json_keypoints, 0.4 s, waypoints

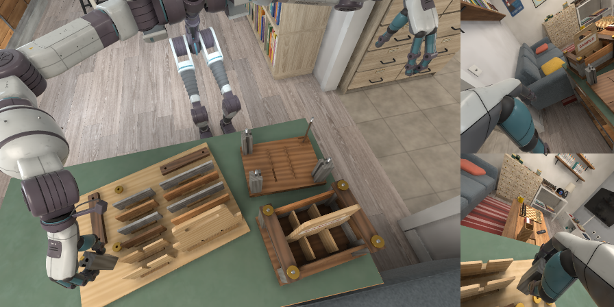R 903 -534 881, 0 -1 -100, 84 -54 0, 30, tips 22 32 153, 33 82 154, 10 81 154. L 680 499 1046, 0 1 -100, -100 -1 0, 119, tips 21 14 152, 30 -130 154, 6 -130 154. Camera 1088 -155 1523, -49 11 -86, 34 94 -7
{"right": {"points": [903.1, -533.8, 1000.9, 881.8, -521.1, 880.9, 923.7, -547.8, 881.0], "thumb": [22.0, 31.6, 152.8], "index": [33.1, 82.4, 154.1], "middle": [9.6, 81.0, 154.2]}, "left": {"points": [679.5, 497.7, 1165.8, 610.0, 498.2, 1045.8, 749.0, 499.0, 1045.8], "thumb": [21.4, 13.5, 151.9], "index": [29.9, -129.6, 153.6], "middle": [5.8, -130.1, 154.5]}}

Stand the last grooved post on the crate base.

{"right": {"points": [900.3, -522.0, 1122.5, 885.8, -513.4, 1002.5, 915.2, -531.8, 1002.6], "thumb": [24.8, 65.0, 141.1], "index": [31.3, 66.7, 149.3], "middle": [8.3, 63.3, 147.2]}, "left": {"points": [679.2, 497.8, 1166.0, 609.8, 498.3, 1045.9, 748.8, 499.1, 1046.0]}}
